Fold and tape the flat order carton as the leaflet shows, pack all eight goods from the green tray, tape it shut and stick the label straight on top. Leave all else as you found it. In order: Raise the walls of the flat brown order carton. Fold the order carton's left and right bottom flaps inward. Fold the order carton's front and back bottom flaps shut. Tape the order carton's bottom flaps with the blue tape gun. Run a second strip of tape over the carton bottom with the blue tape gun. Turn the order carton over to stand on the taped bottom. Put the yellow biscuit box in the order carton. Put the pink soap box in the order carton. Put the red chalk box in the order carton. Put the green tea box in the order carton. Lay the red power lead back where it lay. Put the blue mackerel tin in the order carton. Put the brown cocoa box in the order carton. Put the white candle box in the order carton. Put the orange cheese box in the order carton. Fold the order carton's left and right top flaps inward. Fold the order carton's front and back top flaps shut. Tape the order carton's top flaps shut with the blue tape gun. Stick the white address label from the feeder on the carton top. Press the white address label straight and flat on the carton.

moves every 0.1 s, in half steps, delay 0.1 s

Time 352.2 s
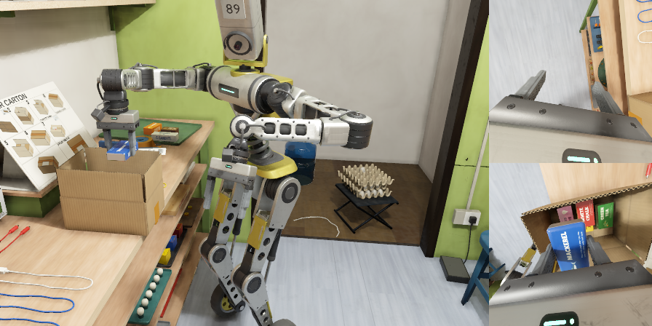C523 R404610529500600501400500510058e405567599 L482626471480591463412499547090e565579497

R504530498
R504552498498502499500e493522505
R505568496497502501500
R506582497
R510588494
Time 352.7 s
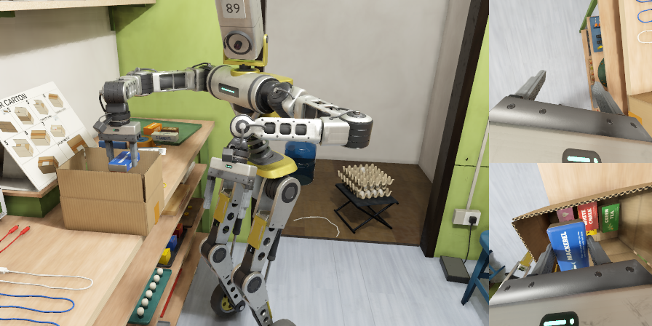C523 R405623528500600500401500510058e404575600 L482626471480591463412499547090e565579497

R512590495
R512590495
R506584497e508538498
R503574499
R500554500
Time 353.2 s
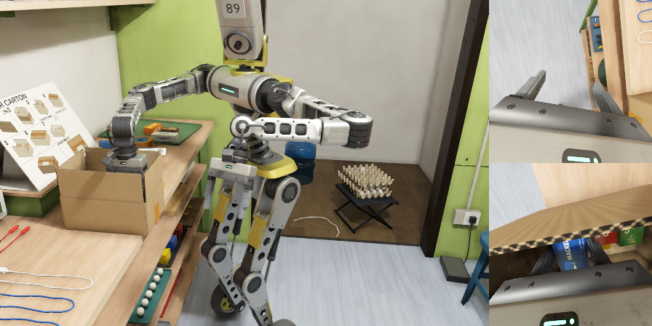C523 R407645527500600500401500510058e405585599 L482626471480591463412499547090e565579497

R500536500
R500518500
hold
hold
R500500500
R500504500
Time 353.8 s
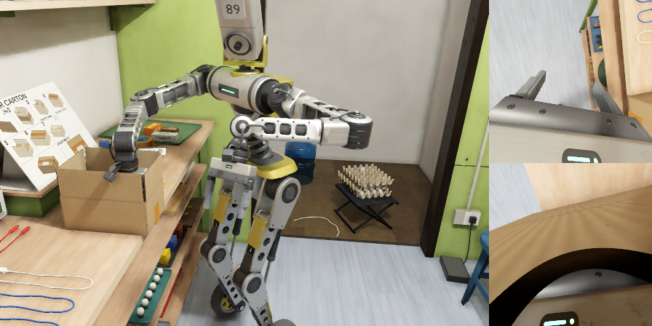C523 R407654527500600500401500510058e407590599 L482626471480591463412499547090e565580497

R501508503
R501510503
R499510502
R501510503
R501510503
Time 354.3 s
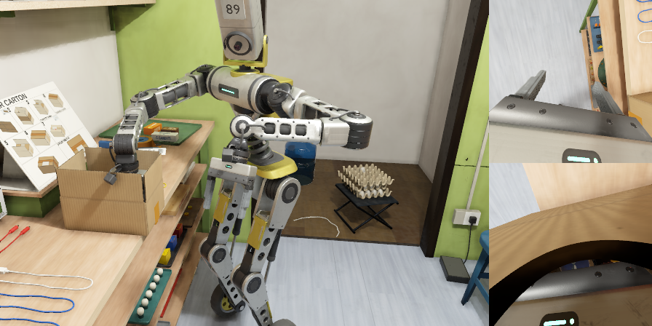C523 R407657527500600500401500510058e407591599 L482626471480591463412499547090e565580497

R501510503
R500500500
hold
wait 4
R500500500500500500514
R500500500500500500505
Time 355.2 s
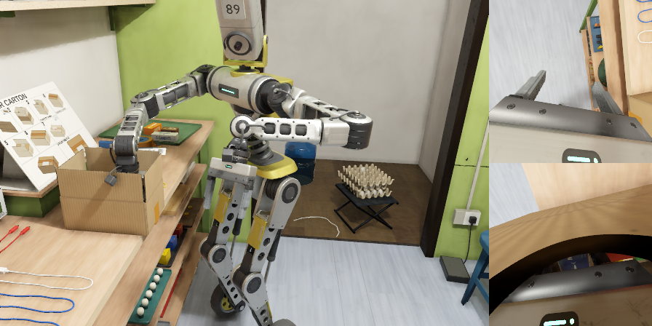C523 R408658527500600500401500510058e407592599 L482626471480591463412499547090e565580497

hold
hold
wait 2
R500498500
R501478498
R499452497
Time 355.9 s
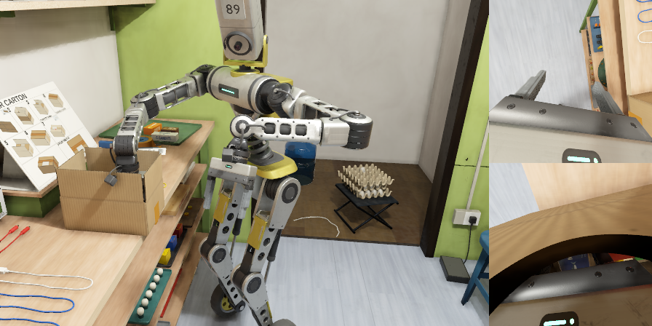C523 R408657527500600500401500510063e407592599 L482626471480591463412499547090e565580497

R500438500
R499436502
R500434500
R498432499
R496428500
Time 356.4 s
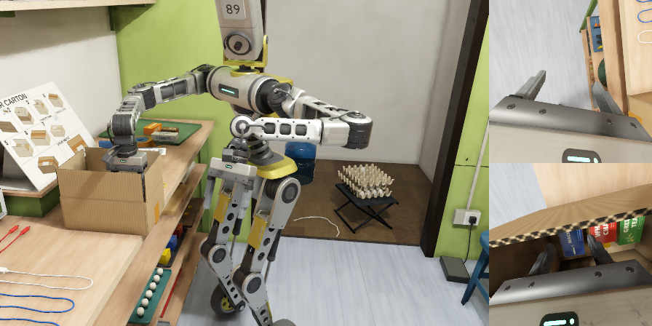C523 R407638527500600500401500510063e404583600 L482626471480591463412499547090e565580497

R493426500e499456497 Le498500499
R494428499
R496428500
R498422508
R499420518
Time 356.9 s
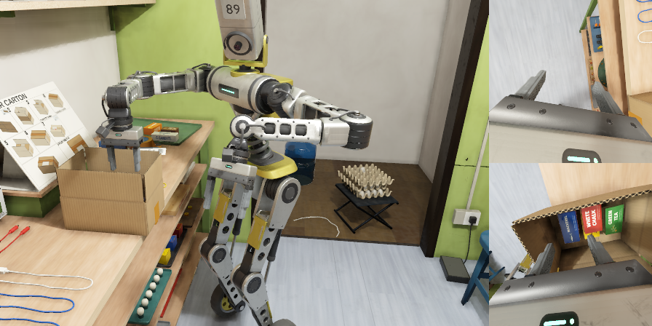C523 R406620527500600500401500510063e404574599 L482626471480591463412499547090e565580497

R500448516
hold
R500500500
hold
R499500502500500500537
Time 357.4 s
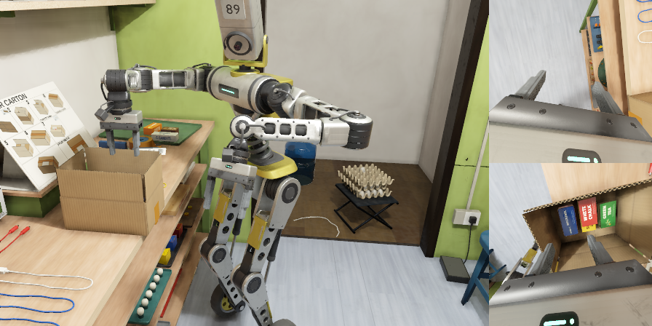C523 R406610530500600500401500510063e403569601 L482626471480591463412499547090e565580497

R485498522
R468496544e465496545
R457494558
R457492563
R458496566
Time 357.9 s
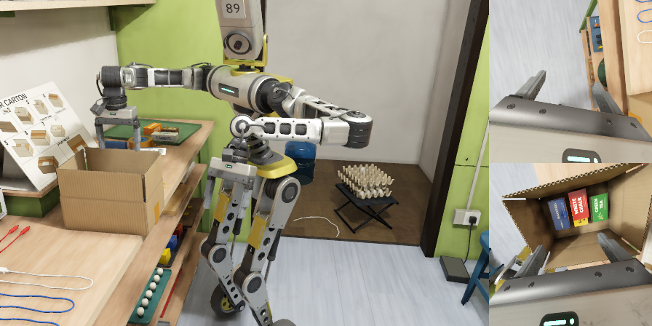C523 R398609541500600499401500510100e395568613 L482626471480591463412499547090e565579497

R458496568498500499500
R459496571
R462496575
R465496577500500500500e478500578
R469498579
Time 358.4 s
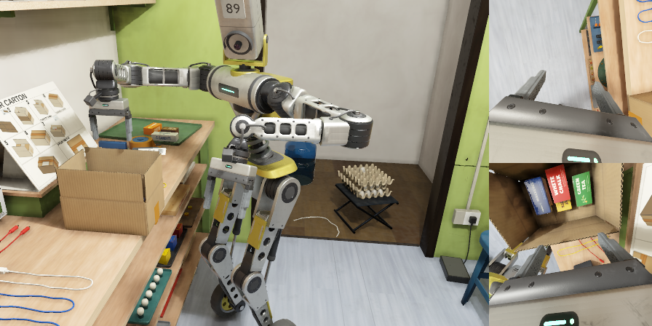C523 R388608559500600498401500510100e388570628 L482626471480591463412499547090e565579497

R471500583498500499500
R472500585497502501500
R472504588
R473506591498500499500e503506594
R473506595498500499500
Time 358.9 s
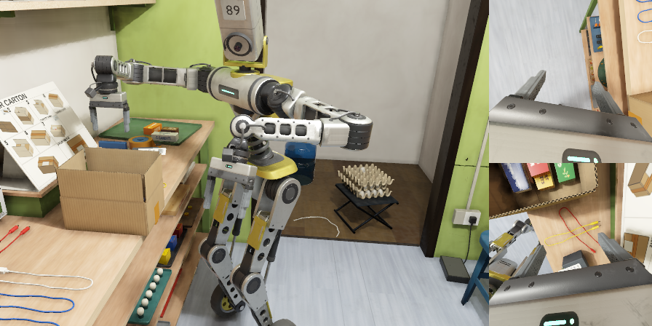C523 R380609583499600496401500511100e385572652 L482626471480591463412499547090e565580497

R473506600497500501500
R476510602497500501500
R478512603497502501500
R481512605498502499500
R486512605498500499500
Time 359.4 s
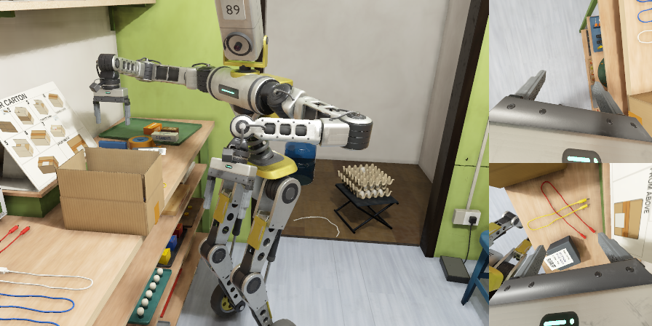C523 R373611613499600492401500512100e393575685 L482626471480591463412499547090e565580497

R492514606497500501500
R497514605497502501500
R503514603497502501500
R508514599497500501500
R515516599498500499500
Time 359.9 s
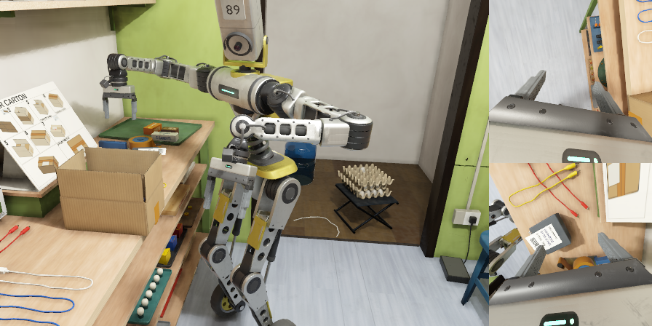C523 R373615642498599489401499512100e412575708 L482626471480591463412499547090e565580497

R519518599498500499500
R519520599497502501500e588496551
R520520597497502501500
R520522594
R519524596498500499500e577500526
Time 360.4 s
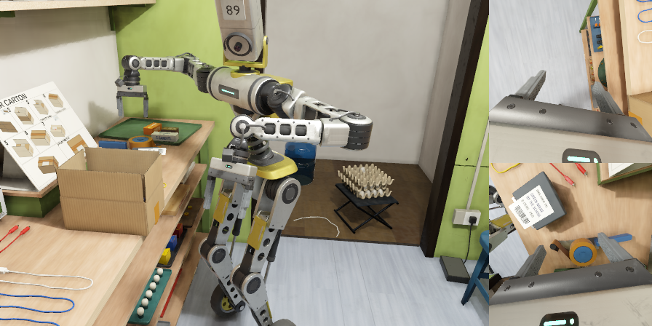C523 R378620666498599487401500513100e432574719 L482626471480591463412499547090e565580497

R521524595498500499500
R521524593497502501500
R522526594
R521528593498500499500
R522528591497500501500e549510503
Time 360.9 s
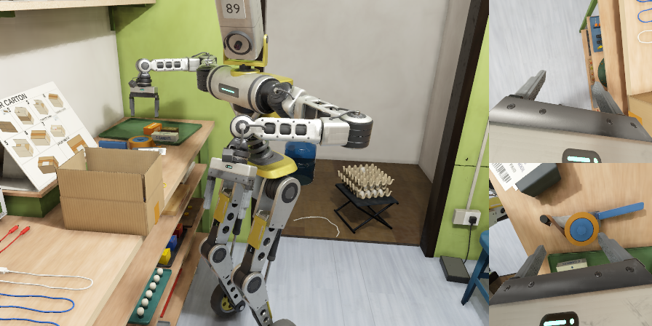C523 R384628695498599484401500514100e455574724 L482626471480591463412499547090e565579497

R520528590
R519528587
R520528585498500499500
R519526583
R520524578
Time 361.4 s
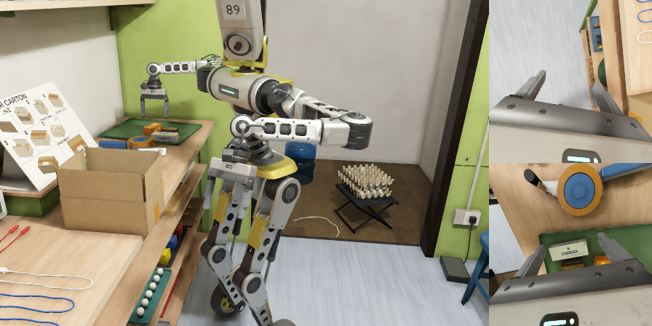C523 R390636718498598482401500514100e463576724 L482626471480591463412499547090e565580497

R520526574499502502500
R521528572e507518500
R520528569
R519526567500500500500
R520526562
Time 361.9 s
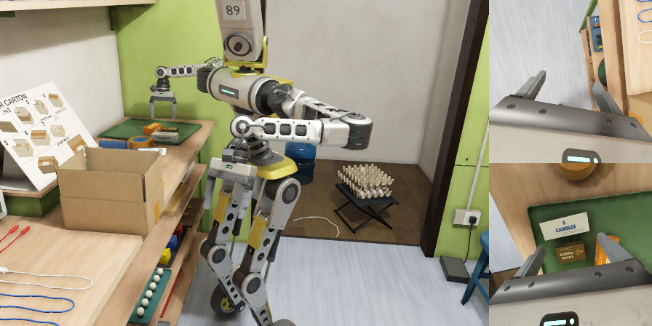C523 R395642736497598481401500514100e465579724 L482626471480591463412499547090e565580497

R518524557500500500500
R511516536
R504506514
hold
hold
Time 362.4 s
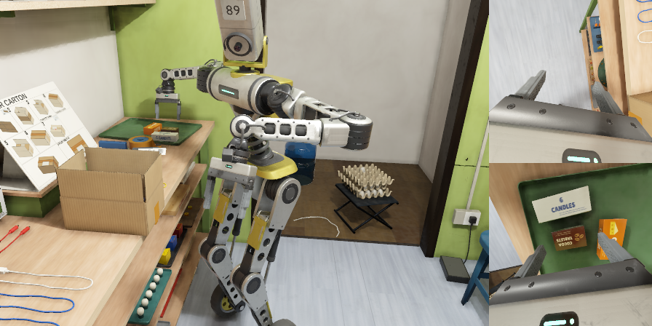C523 R398646746497598480401500514100e463581724 L482626471480591463412499547090e565580497

R503510502500502500496
R504522505
R506530506
R506534506
R504536505
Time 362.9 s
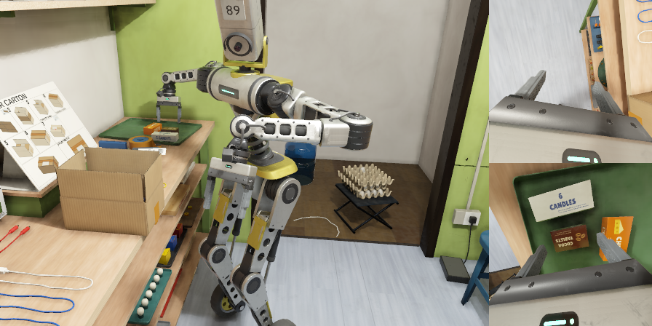C523 R399652747497598480401500515096e463583724 L482626471480591463412499547090e565580497

R501538503
R502538501
R502536501
R500532500
R498526499
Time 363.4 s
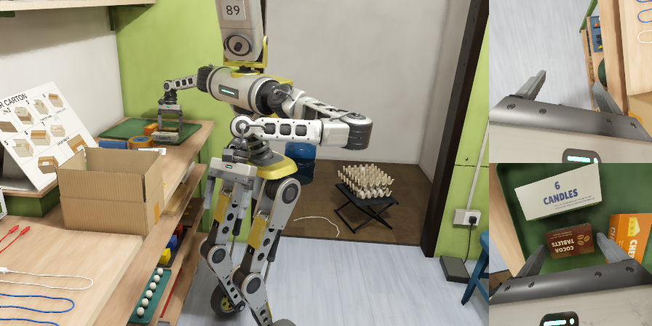C523 R400663748497598480401500515096e461588723 L482626471480591463412499547090e565580497

R500514500
hold
hold
hold
R500500500500500500492
hold
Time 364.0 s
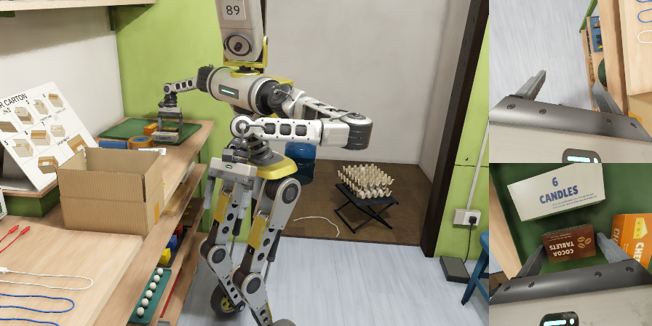C523 R400664748497598480401500515096e461589723 L482626471480591463412499547090e565580497

R500500500500500500492
hold
R500500500500500500492
hold
hold
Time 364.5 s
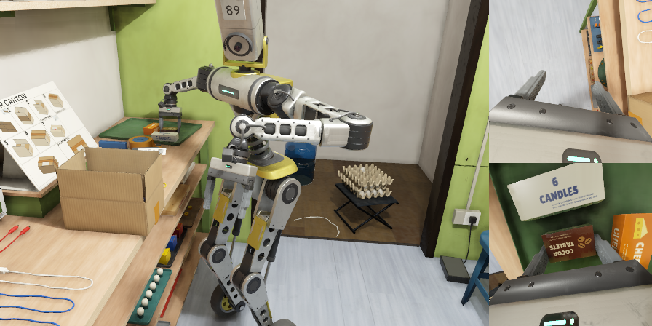C523 R400664748497598480401500515080e461589723 L482626471480591463412499547090e565580497

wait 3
R500472500
R501442498
R501434498
R499438497498502499500
R490444490498504499500
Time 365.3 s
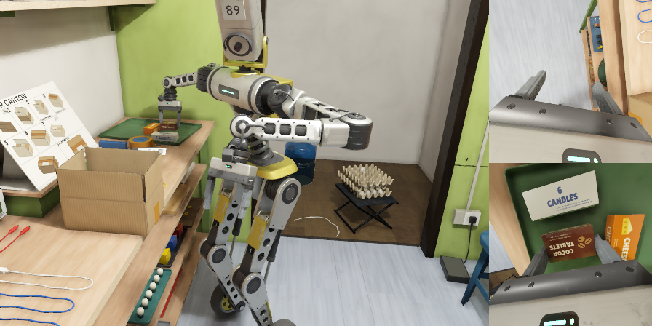C523 R400653747497598480401500515080e463583724 L482626471480591463412499547090e565580497

R482446476500506500500
R471448458500512500500
R463450444500516500500
R455454430498518499500
R449458420498520499500
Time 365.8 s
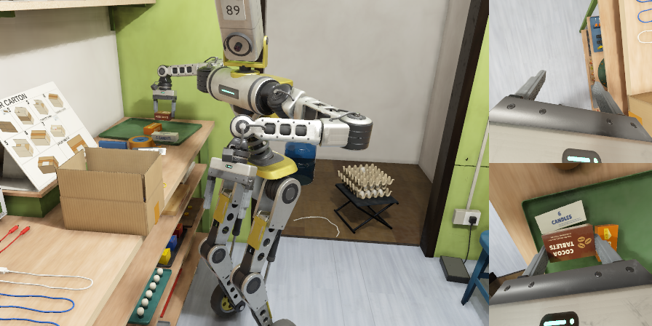C523 R393639737495598481403500526080e463577724 L482626471480591463412499547090e565580497

R452460415500522500500
R457460411499524502500e486492501
R466462411499522502500
R471466414498522499500
R476468413498522499500
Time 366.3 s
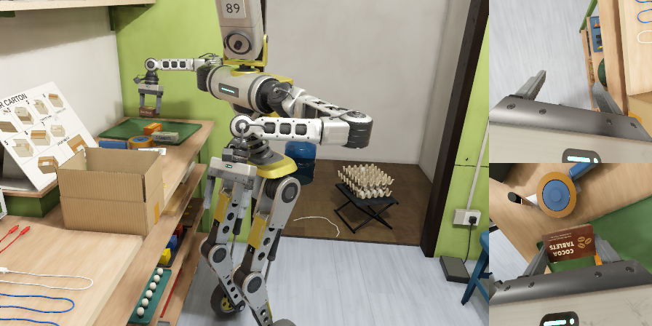C523 R382629716491598482410500543080e459574724 L482626471480591463412499547090e565579497

R479468412500520500500
R482472407500522500500
R484474403497524501500e461500496
R485474401497522501500 Le500504500
R486474400500522500500
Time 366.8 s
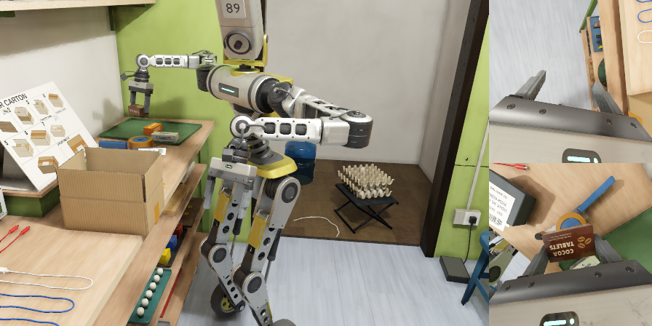C523 R376621691488598484421500561080e451572724 L482626471480591463412499547090e565579497

R488476396501524498500
R486474395498526499500
R488476396497524501500
R489478395499524502500
R490482393500524500500
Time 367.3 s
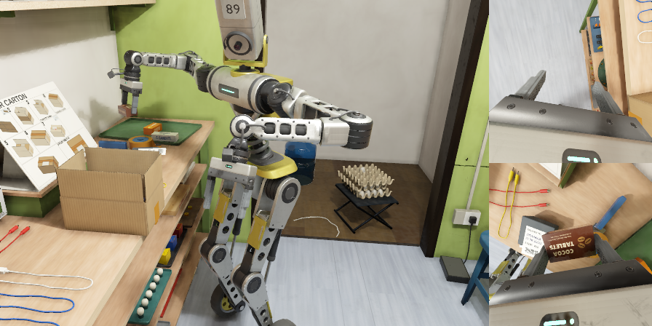C523 R372613659484598487438500578080e427572717 L482626471480591463412499547090e565579497

R490486393498524499500
R489488395498524499500
R489488395500524500500
R491490396499522502500
R490492397499522502500
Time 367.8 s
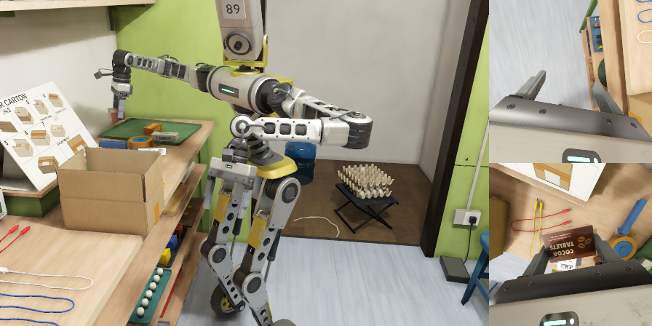C523 R370610633482598491455500589080e406575702 L482626471480591463412499547090e565579497

R487492398500524500500
R487494398500524500500
R489494399500522500500e454494400
R490494402499522502500
R491494403499522502500
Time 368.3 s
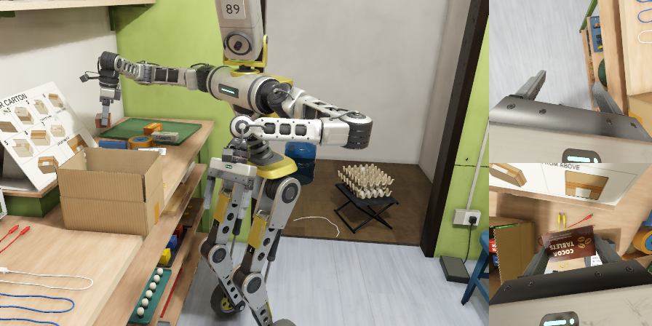C523 R366608602481598496478500598080e387577669 L482626471480591463412499547090e565580497

R493496404497520501500
R494498406497518501500e492478410
R496498407500516500500
R498498411499514502500
R503500414499512502500
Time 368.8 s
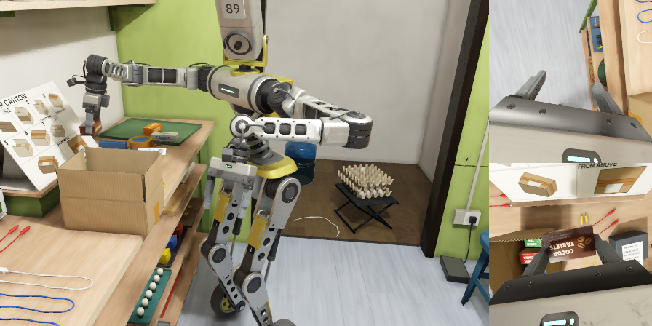C523 R364607579480598499495500600080e385573648 L482626471480591463412499547090e565579497

R507500419499510502500
R514500420500508500500
R517500422498508499500e523486423
R520500426497508501500
R522500430499506502500
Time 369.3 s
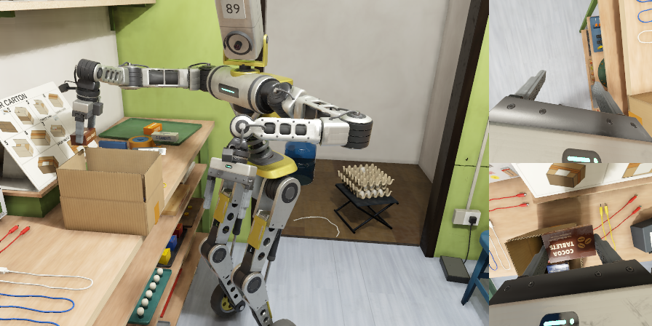C523 R367608556480598501505500600080e389571624 L482626471480591463412499547090e565579497

R523502432499506502500
R522502434
R521502443500504500500
R513500466
hold
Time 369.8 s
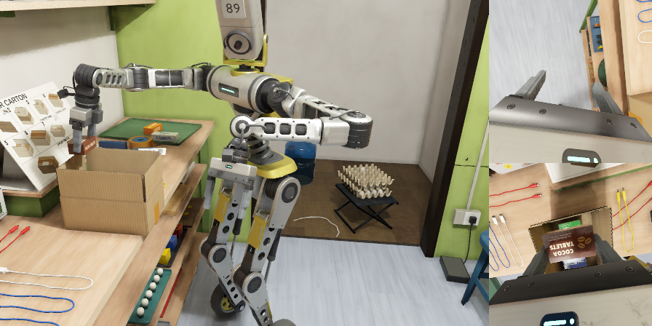C523 R373608538480598502510500599080e399569606 L482626471480591463412499547090e565579497

hold
hold
R501514498
R501530498
R498550499
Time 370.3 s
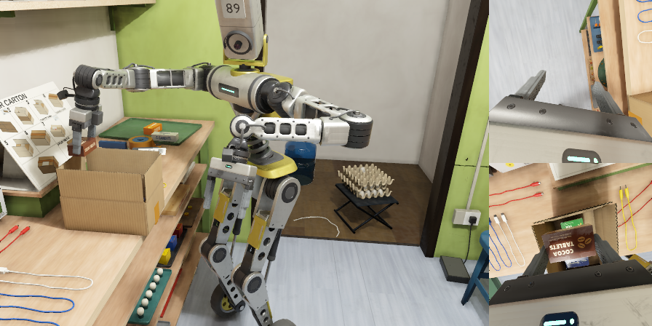C523 R373609536480598502511500599080e400569604 L482626471480591463412499547090e565579497

R497564498500498500500
R497578498
R497584501e496540507
R496588502
R495586501
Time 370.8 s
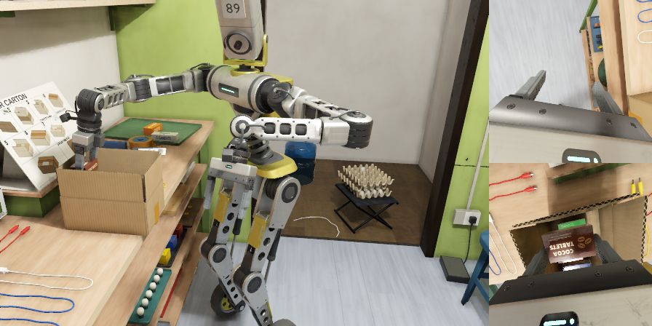C523 R373630536480598502510500600080e399581605 L482626471480591463412499547090e565579497

R496580500
R501570498
R501552498499500502500
R498534499
R498518499
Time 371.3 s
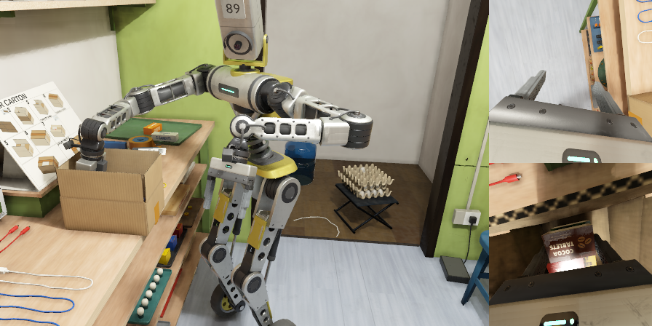C523 R372649536480598502510500600080e402590605 L482626471480591463412499547090e565579497

hold
hold
hold
R499500502
R499506502
